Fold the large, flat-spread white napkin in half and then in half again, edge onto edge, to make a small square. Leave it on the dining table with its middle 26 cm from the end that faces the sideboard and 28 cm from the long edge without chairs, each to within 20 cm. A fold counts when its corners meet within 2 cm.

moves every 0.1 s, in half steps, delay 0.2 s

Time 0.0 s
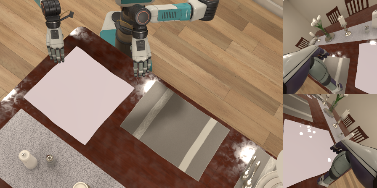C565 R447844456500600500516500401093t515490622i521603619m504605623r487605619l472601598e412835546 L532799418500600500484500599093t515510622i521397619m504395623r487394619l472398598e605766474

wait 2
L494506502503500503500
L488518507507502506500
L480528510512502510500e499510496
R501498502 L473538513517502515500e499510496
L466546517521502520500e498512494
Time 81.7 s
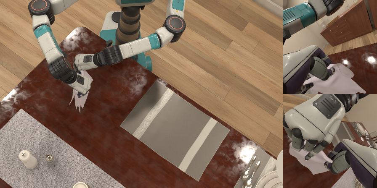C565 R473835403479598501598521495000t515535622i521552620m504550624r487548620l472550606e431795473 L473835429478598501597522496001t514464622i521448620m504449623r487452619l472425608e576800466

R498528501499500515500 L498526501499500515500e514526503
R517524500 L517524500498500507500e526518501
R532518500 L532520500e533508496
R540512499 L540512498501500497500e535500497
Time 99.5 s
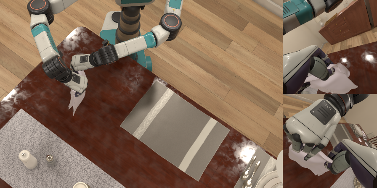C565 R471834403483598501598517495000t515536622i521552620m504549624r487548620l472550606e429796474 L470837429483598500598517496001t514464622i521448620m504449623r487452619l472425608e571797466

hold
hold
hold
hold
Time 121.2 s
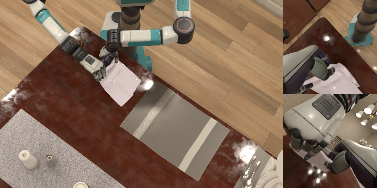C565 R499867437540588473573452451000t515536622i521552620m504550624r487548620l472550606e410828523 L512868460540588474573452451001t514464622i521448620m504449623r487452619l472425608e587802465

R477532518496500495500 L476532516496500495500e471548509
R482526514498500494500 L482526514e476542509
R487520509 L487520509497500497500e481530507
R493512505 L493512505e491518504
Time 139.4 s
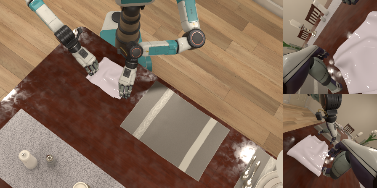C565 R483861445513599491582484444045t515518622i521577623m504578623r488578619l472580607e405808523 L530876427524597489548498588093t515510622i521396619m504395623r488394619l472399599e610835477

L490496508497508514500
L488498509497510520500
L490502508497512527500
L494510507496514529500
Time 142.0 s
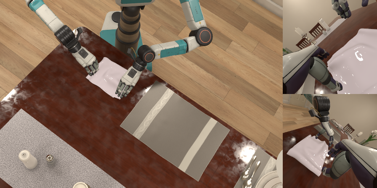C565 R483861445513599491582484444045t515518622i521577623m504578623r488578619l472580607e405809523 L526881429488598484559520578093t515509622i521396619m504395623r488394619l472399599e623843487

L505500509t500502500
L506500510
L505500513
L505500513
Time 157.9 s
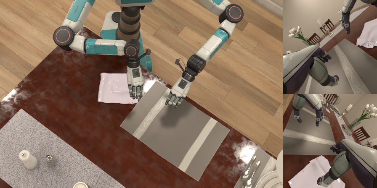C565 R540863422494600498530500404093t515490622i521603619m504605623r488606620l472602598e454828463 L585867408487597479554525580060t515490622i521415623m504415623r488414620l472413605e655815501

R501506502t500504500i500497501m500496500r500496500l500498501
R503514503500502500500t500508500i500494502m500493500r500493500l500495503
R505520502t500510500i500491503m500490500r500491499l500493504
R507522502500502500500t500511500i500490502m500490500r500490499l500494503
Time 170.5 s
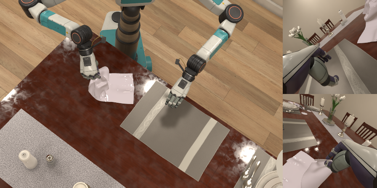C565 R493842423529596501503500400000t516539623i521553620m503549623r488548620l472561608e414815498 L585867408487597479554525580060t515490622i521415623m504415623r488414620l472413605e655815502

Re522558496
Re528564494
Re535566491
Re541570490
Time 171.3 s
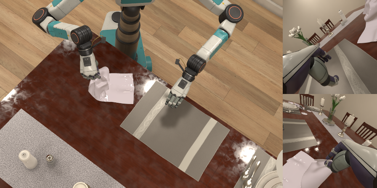C565 R493843423529596501503500400000t516539623i521553620m503549623r488548620l472561608e427841495 L585867408487597478554525580060t515490622i521415623m504415623r488414620l472413605e655815502

hold
hold
hold
R488500502499500496500 L489496504502496499500t500497500i500499500m500503500r500502500l500503501
R472502504499500492500 L476494509504494499500t500495500i500503500m500505500r500504500l500505501
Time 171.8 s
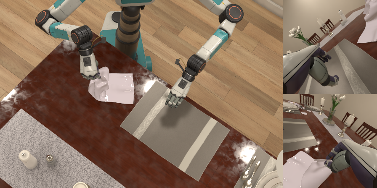C565 R493843423529596501503500400000t516539623i521553620m503549623r488548620l472561608e428843495 L585867408487597479554525580060t515490622i521415623m504415623r488414620l472413605e655815502

R455506506500498489500 L465490514506490498500i500506500m500505500
R446510506501500487500 L458488514506488498500i500507500m500504500r500504500l501503501
R440516506501500487500 L453490516506486498500i500501500r500505500l501500500
R436520507501500485500e488518558 L449492518506484498500t500499500i500500499l500501500
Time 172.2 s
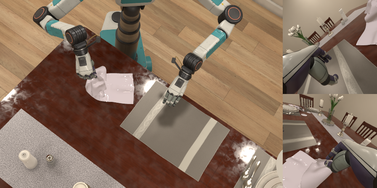C565 R487843424534594501504500400000t516539623i521553620m503549623r488548620l472561608e424843501 L581866410488597481550523583052t515486622i521418623m504420623r488417620l472418606e654816500

R436524507501500485500e497526555 L451492517507484497500t500498500m500501500l500502500
R438528507501500485500 L451494519507486497500t500498500i500502500
R440532506501500487500 L451494517506486498500t500497500m500502500
R442536505501500487500 L451498517506486500500t500490498i500506500m500503499
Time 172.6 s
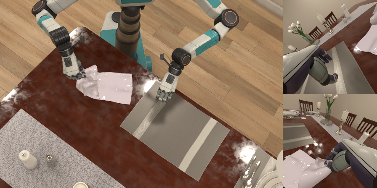C565 R474848425545589502504500400000t516539623i521553620m503549623r488548620l472561608e421847514 L570865414492598485540517590048t515484622i521420623m504422623r488422620l472420606e649818495

R446540504501500485500 L449500518508486499500t500501500i500501500m500499500
R448542503500500483500 L447502518507484497500t500503500m500499500e458502465
R449546500500500483500 L445502519507484497500
R452548499502500484500 L445504519507484497500
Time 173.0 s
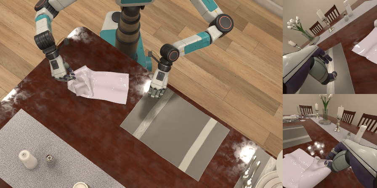C565 R461855426555583502504500400000t516539623i521553620m503549623r488548620l472561608e423852523 L559864418494599489530512595039t515478621i521424623m504424622r488422620l473421606e641820488

R456550498502500484500 L443508520507484497500
R458550497501500485500 L440510521507482497500
R464544497500500489500 L443510520507482497500
R473536497501502491500 L451510519507486497500e445504474
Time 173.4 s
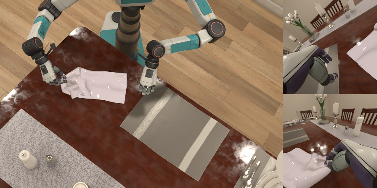C565 R451866426566575503504500400000t516539623i521553620m503549623r488548620l472561608e427857526 L547865422497600494518506598045t515483622i521423623m504423623r488422620l473421606e630822480

R484524498500502494500 L463510514506490498500
R490514497 L474506510504492499500
R496506500500500500500 L485502506
hold
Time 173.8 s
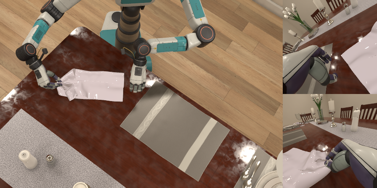C565 R445874425572570502503500400000t516539623i521553620m503549623r488548620l472561608e429859525 L536868426500600499507501600045t515483622i521423623m504423623r488422620l473421606e618823475

hold
hold
Rt500510496i500497499m501499499r499503501l500502500 L494502502
Rt499496499i500510502m500512501r499513502l500510500 L488504502
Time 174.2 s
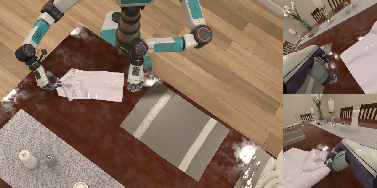C565 R444875425572570502503500400000t516539623i521553620m503549623r488548620l472561608e429859525 L534868427500600500505500600045t515483622i521423623m504423623r488422620l473421606e616824474

R498500501t499479500i500522503m500528501r498531502l500518499 L485504501500498500500
R498500501499500503500t499472501i500525502m500528501r499529499 L488504502
R498500501500500506500t500479500i500519500m501521498r501519498l501512498 L486504503
R498500501499500509500r502507498l500507499 L486502503
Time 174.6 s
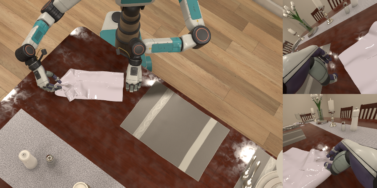C565 R444875425571570502503500400026t515527622i521569623m503568625r486570622l472575607e429859525 L532869427500600500504500600045t515483622i521423623m504423623r488422620l473421606e614825473

R498498501500500511500r501503499 L486502503
R498496501501500513500i500501500 L486504503500498500500
R496492501500500517500 L485504501
R494486500500500522500 L485504501
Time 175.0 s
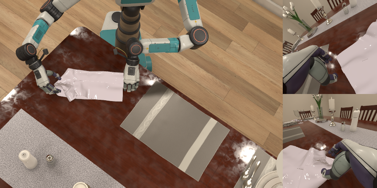C565 R444875425566575502503500400055t515513622i521582623m504583623r488582620l472584606e428858525 L529870427500600500504500600045t515483622i521423623m504423623r488422620l473421606e611825473

R497478499497500527500 L488504502
R499472498499500530500 L488504502
R506470498500500532500 L486504503500498500500
R513468495500498532500 L486504503
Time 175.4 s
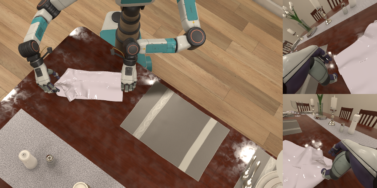C565 R442872425551586501503500400055t515513622i521583623m504583623r487583620l472584606e425855526 L525871428500600500503500600045t515483622i521423623m504423623r488422620l473421606e608826472

R519470493499498530500 L486504503
R525472493499500530500 L486502503
R527478492498500529500 L486502503
R524484491498500522500 L487504501500498500500e488496496
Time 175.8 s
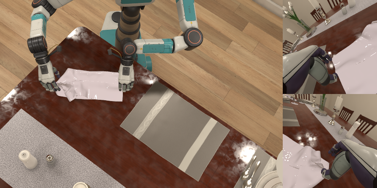C565 R445866423529596501504500400055t515513622i521583623m504583623r487583620l472584606e420848524 L522872428500600501502499600045t515483622i521423623m504423623r488422620l473421606e605827472

R519490493499500515500 L485504501
R514494497500500511500 L486502503
R508498499
L498500501
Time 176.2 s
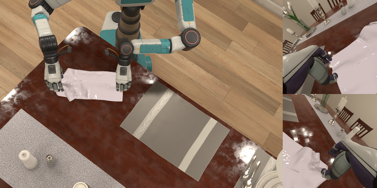C565 R449863422513599501504500400055t515513622i521583623m504583623r487583620l472584606e417843520 L519873428500600501502499600045t515483622i521423623m504423623r488422620l473421606e601827471

hold
hold
R511500496501508502500t500498500i500501500m500501500r500502500l500502500 L501502502
R524500489501518504500t500497500i500502500m500502500r500503500 L501506502
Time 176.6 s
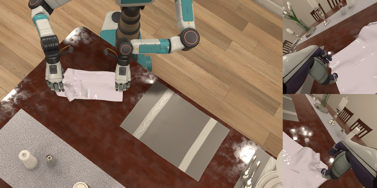C565 R449863421512599501504500400055t515513622i521583623m504583623r487583620l472584606e417843519 L519874429500600501502499600045t515483622i521423623m504423623r488422620l473421606e601827471

R533502485500526506500i500502500 L500510500
R537508484500532506500 L500512500
R533510485500536506500 L501514502
R527512487503536507500 L501514502
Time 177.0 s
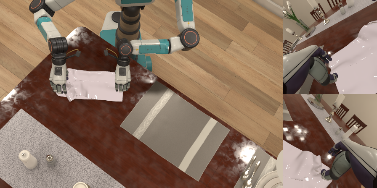C565 R455864419509600500488501401060t515510622i521584623m504584623r487585620l472586605e419843515 L518875429500600501502499600045t515483622i521423623m504423623r488422620l473421606e601828471

R521516492503536507500 L501514502
R515522494501534508500 L500514500
R511530496500528506500 L500516500
R509534496501522504500 L501516502
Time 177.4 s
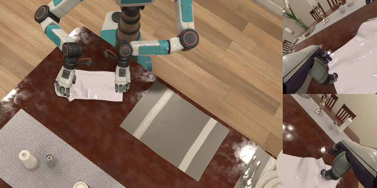C565 R460867416504600500464501407060t515510622i521585623m504585623r487586620l472586605e425848506 L519878429500600501502499600045t515483622i521423623m504423623r488422620l473421606e600830472

R504532499501512504500 L501512502
R502528499501504502500 L500510500
R501522502 L500508500
R501516502 L501504502
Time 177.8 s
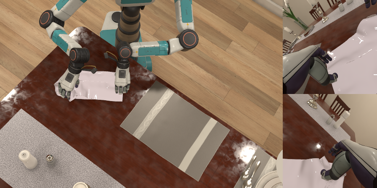C565 R461874415500600500449500414060t515510622i521585623m504585623r487586620l472586605e431852503 L519882429500600501502499600045t515483622i521423623m504423623r488422620l473421606e600832473

R500510500 L501502502
R500506500
hold
hold
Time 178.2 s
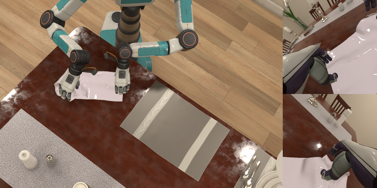C565 R462878415500600500449500414060t515510622i521585623m504585623r487586620l472586605e431854504 L519883429500600501502499600045t515483622i521423623m504423623r488422620l473421606e600832473

hold
R501502502496500501500 L500500500
R501506504494500502500
R501508504495500504500
R501508504495500504500
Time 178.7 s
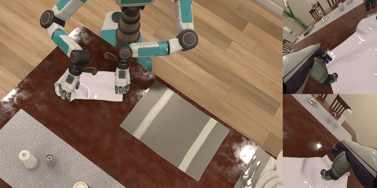C565 R462878415500600499449499414060t515510622i521585623m504585623r487586620l472586605e431854505 L519883429500600501502499600045t515483622i521423623m504423623r488422620l473421606e600832473

hold
R501500502498500501500
hold
hold
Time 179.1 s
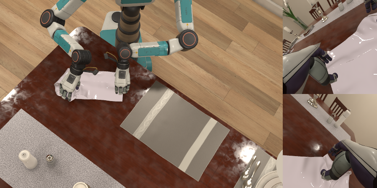C565 R462880416497600496449495414060t515510622i521585623m504585623r487586620l472586605e431855506 L519883429500600501502499600045t515483622i521423623m504423623r488422620l473421606e600833473

Rt500503500i500495500m500497500r500497500l501497501 Lt500497500i500504500m500503500r500504500l500511501
R501500502t500505500i500494500m500495500r500495500l501495501 Lt500495500i500505500m500504500r500506500l500513501
R501500504i500494500 Li500505500m500504500r500506500l500511501
R501500504i500494500m500495500r500495500l500497501 Lt500496500i500506500m500504500r500506500l500506500
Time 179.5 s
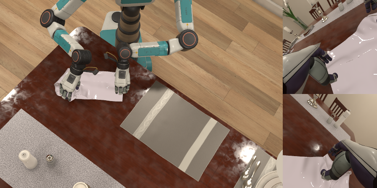C565 R462880416497600496449495414060t515510622i521584623m504584623r487585620l472586605e431855507 L519883429500600501502499600045t515483622i521423623m504423623r488422620l472421607e600833473

R501500504t500502500i500495500m500495500r500495500l500499500 Lt500496500i500506500m500504500r500506500l500505500
R501500504t499502500i500495500m500495500r500495500l500499500 Lt500496500i500506500m500504500r500506500l500505500
R501500504t499503500i500495500m500496500r500495500l500496501 Lt500496500i500506499m500504500r500506500
R503500503t500503500i500496500m500496500r500495500l500497501 Lt500496500i500506499m500504500r500506500l500504500
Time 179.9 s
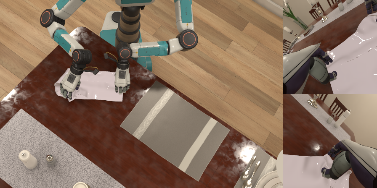C565 R462880417497600496449495414047t516515622i521575623m504577623r487578620l473580607e431855507 L519883429500600501502499600032t515477622i521431623m504429623r488431620l472436608e600833473

R503498503t500504500i500496500m500496500r500494500 Lt500496500i500505499m500504500r500506500l500504500
R501498504t500505500i500496500m500496500r500494500l500496501 Lt500495500i500502500m500504500r500506500l500505500
R501498504t500505500i500496500m500496500r500494500l500495500 Lt500495500m500504500r500506500l500505499
R501498504t500505500i500495500m500496500r500494500l500495500 Lt500495500i500501500m500504500r500506500l500505499
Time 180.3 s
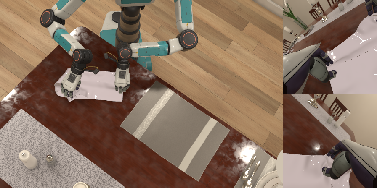C565 R463880417497600496449495414038t515519622i521570623m504572623r487572620l473577607e431855507 L519883429500600501502499600021t515472622i521439622m504434623r488439620l472441608e600833473

R501500504t500505500i500495500m500496500r500494500l500495500 Lt499495500i500502500m500504500r500506499l500505499
R501500504t500505500i500495499m500496500r500494500l500493500 Lt499495500m500504500r500506499l501500500
Rt500505500i500495499m500496500r500494500l500493500 Lt500495500i500502499m500504500r500506500l501502500
R503498503t500505499m500496500r500494500l500494500 Lt500495500i500504499m500504500
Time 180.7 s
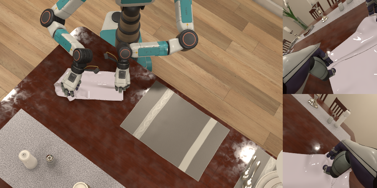C565 R463880418497600496449495414028t515524622i521565623m504567623r487565620l472572607e431855508 L519883429500600501502499600013t516467622i521440622m504439623r488446620l472447607e600833473

Rt500506500i500499500m500496500r500494500l500496500 Lt500495500i501500500m500504500
R501500504t500505500m500496500r500494500l500496500 Lt500495500i500498501m500504500l500501500
R501500504t500505500i500499500m500496500r500494500l500496500 Lt500495500m500505500
R501498504t500505500i500498500m500496501r500494500 Lt500495500m500505500
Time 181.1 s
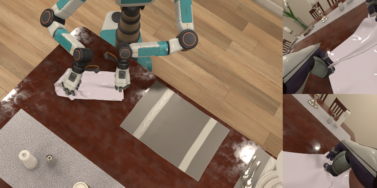C565 R463880418497600496449495414016t515530622i521560622m504562623r487557620l472563608e431855508 L519883429500600501502499600002t515461622i521443621m504444623r488452620l473449606e600833473

R501498504t500505500i500496499m500496500r500495500l500496500 Lt500494499i500504499m500506500
R501500504t500505500i500496499m500495500l500496500 Lt500493499m500506499
R501500504t500505500i500496499m500494500l500496499 Lt500497498m500503498
R501500504t500505500m500495500l500496499
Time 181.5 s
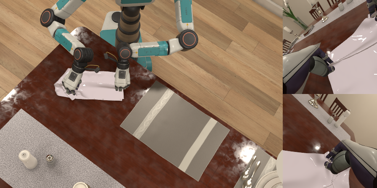C565 R464880419497600496449495414006t515537622i521558622m504557623r487549620l472558608e431856508 L519883429500600501502499600000t515459623i521440622m504447624r488453620l472450606e600832473

Rt500505500i500497499m500494500l500496499 Li500502499m501503498
R501498502t500506500i500496499l500501500 Lt500497499i500499500
Rt500507499 Li500495501m500502499r500497500l500499500
Lt501492497i500498501m500503499r500496500l500497501
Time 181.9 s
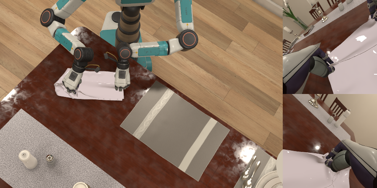C565 R464881420497600496449495414000t515541623i521555621m504551623r487547620l472554607e431856509 L519883429500600501502499600000t515460623i521442622m503448624r488453620l472450606e600833473

Rt500503498i500495498 Lt501488495i500502500m500504498
Rt500506498i500499500 Lt501488495i500504499m501505498
Rt500511496i499497499m501495498l500496500 Lt501488495
Rt501516494i499495498m501494497l500495499
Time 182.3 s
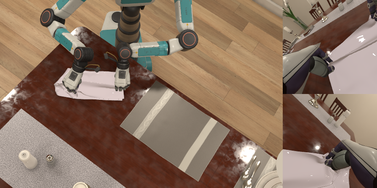C565 R464880420497600496449495414000t515541624i522553620m503550624r487547620l472555607e431856509 L519883429500600501502499600000t515457622i521439623m503448624r488449620l472447607e600833473

Ri499494498 Li499504499
hold
hold
hold
hold
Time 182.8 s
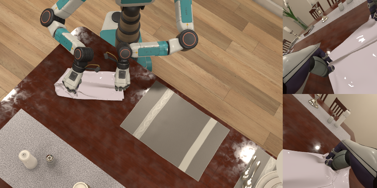C565 R464880420497600496449495414000t516542623i521553621m504550624r487547620l472550606e431856509 L519883429500600501502499600000t515457622i520439622m504448624r488449620l472447607e600832473

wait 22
R500494500 L500496500
R500486500 L501490502
R497478499500498500500 L501484502
R496474500498496501500 L500480500498500501500
R493466498496496501500 L498474501496500500500e502482493
R490460495496494501500 L500470500496500500500
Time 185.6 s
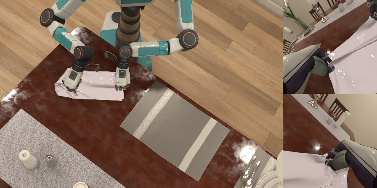C565 R464878420497600496449495414000t516542623i521553621m504550624r487547620l472550606e430855508 L519881429500600501502499600000t515457622i520439622m504447624r488449620l472447607e600832473

R485456495496492501500 L500468500496500500500
R483458496494490502500 L500468500496500500500
R483460494495490504500 L499466498494500500500
R483462494495490504500 L501468497494500500500
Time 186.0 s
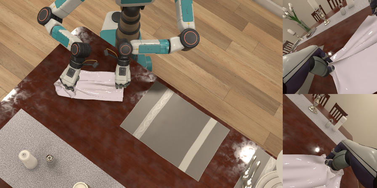C565 R461870419496600493453492412000t515542623i521553621m504550624r487547620l472550606e428851507 L519875429500600497502503600000t516457622i520439622m504447624r488449620l472447607e601828471

R485466495494492502500 L501474497494500500500
R488474496496494501500 L499480498496500500500
R493486498 L500488500
hold
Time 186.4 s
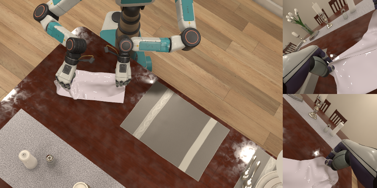C565 R458861417495599488460487409000t515542623i521553621m504550624r487547620l472550606e424847508 L519869428500600493502507600000t516457622i520439622m504447624r488449620l472447607e601826471

R500498500
hold
hold
R501500502
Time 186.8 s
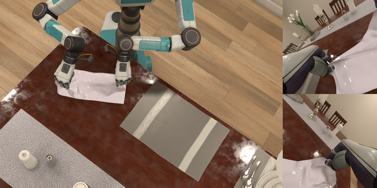C565 R457860417494599488461486409000t515542623i521553621m504550624r487547620l472550606e423846508 L519867428500600492502508600000t516457622i520439622m504447624r488449620l472447607e601825470

hold
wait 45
R495484498496496501500 L500486496496500501500
R491466493491494504500 L501470491492500501500
R487450488487490505500 L502456484489500500500e502472493
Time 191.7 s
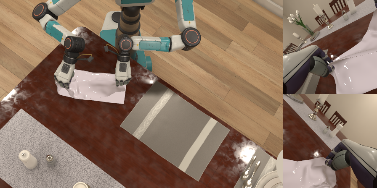C565 R456859417494599487462486409000t515542623i521553620m504550624r487547620l472550606e423846508 L519867428500600492502508600000t516457622i520439622m504447624r488449620l472447607e601825470

R482438486485488506500 L503446480487500499500e501466491
R478428483484488504500 L503440475485500499500e503468492
R480424482482486505500 L503436473483500500500e503468492
R479422480482486505500 L503434469481500501500e502468493
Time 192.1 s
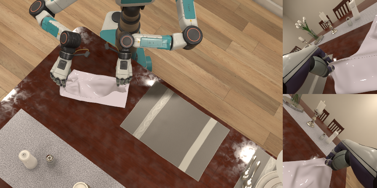C565 R453848413492597477470476408000t515542623i521553620m504550624r487547620l472550606e420841509 L519857423500598483502517598000t516457622i520439622m504447624r488449620l472447607e602820469

R479422478482488505500 L502434467481500501500e502468495
R480420476482488505500 L503434464483500500500e500468496
R484422476484488504500 L503436463483500500500e500468496
R484424474484488502500 L500438461481500501500e499470496
